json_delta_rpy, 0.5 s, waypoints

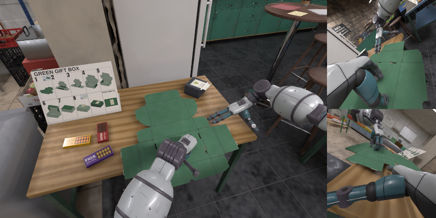R 783 -342 766, 2 16 -99, 11 98 16, 119, tips 126 -26 96, 37 177 120, 6 189 126. L 645 -8 803, 21 -2 -98, -65 75 -15, 54, tips 22 -21 153, 30 -96 154, 6 -95 154. Base. Camera 243 205 1505, 71 -20 -68, -28 -96 -1

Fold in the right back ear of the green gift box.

{"right": {"position": {"x": 2.2, "y": 38.2, "z": 2.3}, "rotation": {"roll": -0.7, "pitch": 0.2, "yaw": 0.6}, "thumb": {"thumb_x": 16.3, "thumb_y": 10.4, "thumb_z": -22.3}, "index": {"index_x": 0.6, "index_y": 1.6, "index_z": -3.3}, "middle": {"middle_x": 0.0, "middle_y": 0.6, "middle_z": -0.1}}, "left": {"position": {"x": -0.2, "y": 2.1, "z": -9.5}, "rotation": {"roll": 0.0, "pitch": -3.9, "yaw": 0.0}, "grip": 0.51, "thumb": {"thumb_x": -1.1, "thumb_y": 4.8, "thumb_z": 0.0}, "index": {"index_x": 0.9, "index_y": -1.2, "index_z": 0.0}, "middle": {"middle_x": -1.0, "middle_y": -2.0, "middle_z": 1.0}}, "base": {"forward": 0.1, "left": -0.1, "turn_left": 0.0}}
